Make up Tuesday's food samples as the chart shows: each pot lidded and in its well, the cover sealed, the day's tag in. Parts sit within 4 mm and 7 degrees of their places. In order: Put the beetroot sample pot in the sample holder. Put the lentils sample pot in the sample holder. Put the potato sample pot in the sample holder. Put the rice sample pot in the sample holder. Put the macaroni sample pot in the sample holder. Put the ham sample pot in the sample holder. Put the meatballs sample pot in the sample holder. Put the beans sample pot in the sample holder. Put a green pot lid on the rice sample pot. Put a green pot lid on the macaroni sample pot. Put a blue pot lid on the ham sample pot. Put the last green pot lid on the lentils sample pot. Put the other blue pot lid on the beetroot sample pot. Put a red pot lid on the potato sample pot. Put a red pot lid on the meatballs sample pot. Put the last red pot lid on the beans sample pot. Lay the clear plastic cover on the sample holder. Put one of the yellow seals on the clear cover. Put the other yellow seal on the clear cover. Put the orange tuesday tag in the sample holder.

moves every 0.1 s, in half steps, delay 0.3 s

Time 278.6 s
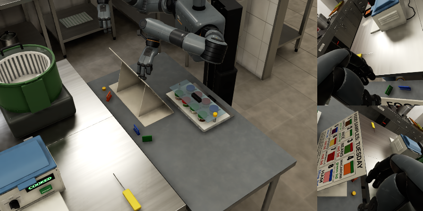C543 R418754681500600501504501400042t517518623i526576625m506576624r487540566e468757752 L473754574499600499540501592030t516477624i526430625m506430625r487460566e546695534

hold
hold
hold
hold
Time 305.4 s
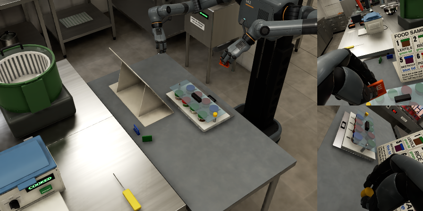C543 R493799691499600500517501402013t517531623i525562624m506560624r486543556e551769771 L570750593466591522569508572000t516461623i524445625m506446625r486457556e692699587

R503500495t501513496 L501502504t502485495
R510500481t501512497i500492498 L500514508500502500500
R517502463500502500500t501511497m500495498 L497530513500506500500
R523502445500504500500 L494544516500506500500
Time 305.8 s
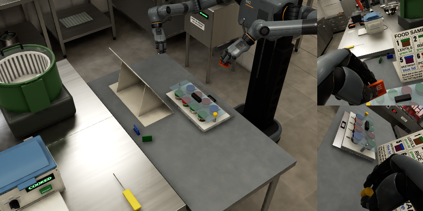C543 R493799691499600501518501402013t517532623i525562624m506560624r486543556e551769771 L570750593466591522569508572000t516461623i524445625m506446625r486457556e692699587

R527502435498504501500t501510497i500493497m500496498 L491554521500508500500
R529504428t501509498i500494498m500497499 L492560525500508500500
R531508428498504499500 L494558526500508500500
R530506426t501510497 L492558527500510500500
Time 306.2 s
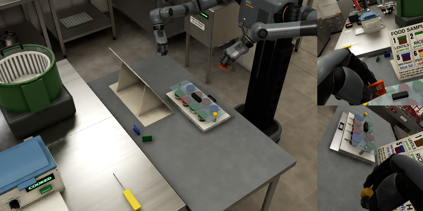C543 R496799684499600501516501401013t517531623i525561625m506560624r486543556e550770768 L570756595467591523571508570000t516462623i524445625m506446625r486457556e690700586

R530506424498504501500 L492560527500510500500
R530504426 L490558525500508500500
R533504427498504501500t501509498 L491558527500508500500e462506489
R531504428498504501500 L492560527498510501500e463508491
